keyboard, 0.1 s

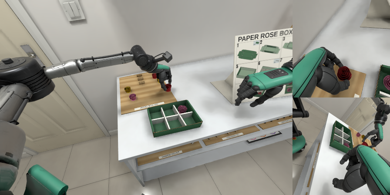R 340 315 270, -14 99 1, -99 -14 8, 25, tips 14 19 125, 15 75 125, 7 43 74, -10 40 66, -22 40 59. L 76 327 434, 23 96 -15, -56 1 -83, 22, tips 15 -21 124, 15 -70 125, 7 -45 63, -10 -43 56, -22 -41 51. Base. Head 23 29. Camera 1191, -7 68 73, 100 10 0

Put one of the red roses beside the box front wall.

L> d2 r3 s21 x15
